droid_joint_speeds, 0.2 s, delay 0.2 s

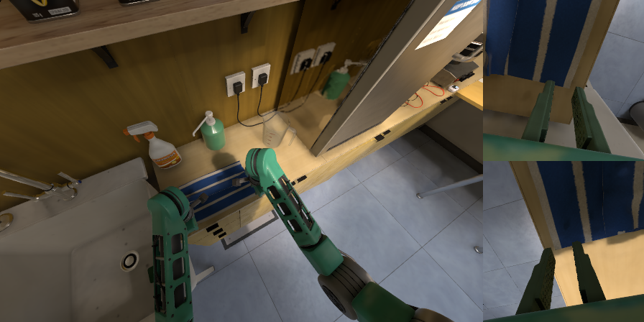R joints -7 -14 39 86 123 143 40, 427 -187 29, 0 0 -100, 100 0 0, 26. L joints -19 -16 53 69 129 136 58, 430 87 30, 0 0 -100, -100 0 0, 26. Torso joints 280. Base. Camera 258 -31 685, 43 -23 -88, -47 -88 0

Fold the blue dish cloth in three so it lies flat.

[0.00, 0.01, -0.09, 0.01, 0.10, -0.14, 0.11, 0.75, 0.00, 0.02, -0.10, 0.00, 0.08, -0.13, 0.08, 0.75, 0.000, 0.000, 0.000, 0.00]
